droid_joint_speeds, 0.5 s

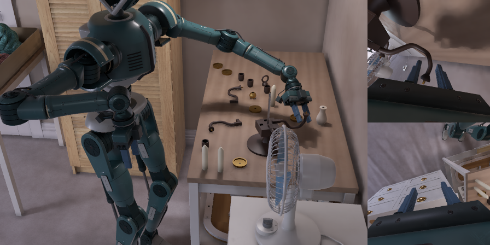R joints 77 95 -73 131 -89 88 -161, 316 -376 1071, 9 2 -100, -29 96 -1, 60. L joints 60 42 -75 44 139 -43 -65, 663 305 920, 56 -61 -56, 59 77 -25, 36. Torso joints 484. Base. Camera 1048 -1286 1940, -43 72 -54, 87 49 -3

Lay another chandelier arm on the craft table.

[0.00, 0.00, 0.00, 0.00, 0.00, 0.00, 0.00, 0.45, -0.01, 0.00, 0.01, -0.01, 0.01, -0.01, -0.02, 0.80, 0.000, 0.000, 0.000, 0.000]
